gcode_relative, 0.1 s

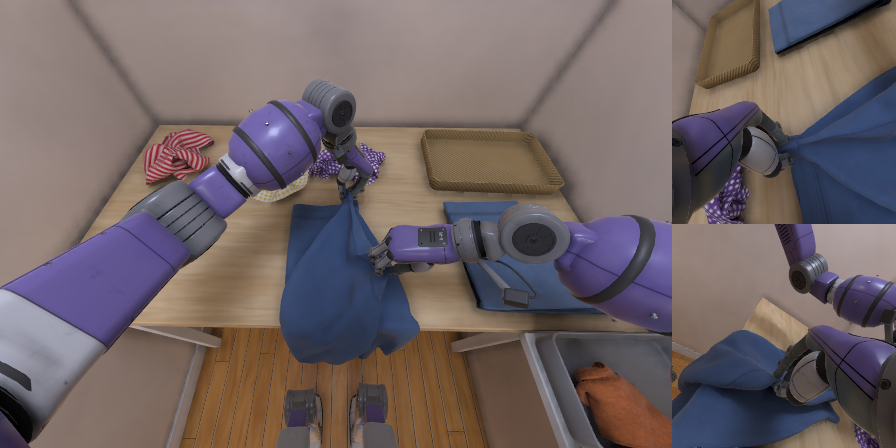R 323 -94 892, 5 30 -95, 17 94 30, 3, tips 15 39 123, 24 57 125, 6 58 124, -10 42 59. L 522 -20 869, -13 33 -93, -33 87 36, 0, tips 17 -44 122, 24 -57 126, 6 -53 124, -10 -43 56. Base. Head 0 57. Camera 151 0 1314, 54 0 -84, 0 -100 0

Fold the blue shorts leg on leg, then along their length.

T1 G91 G1 X2.4 Y-5.7 Z2.3 A-1.3 B0.3 C-2.4 S42.1
T1 M100 (thumb) 0.2 -2.2 -0.1
T1 M100 (index) -0.4 3.7 -0.4
T1 M100 (middle) -0.1 1.8 -0.2
T2 G91 G1 X0.4 Y-3.1 Z-3.8 A1.1 B0.3 C-0.6 S0.0
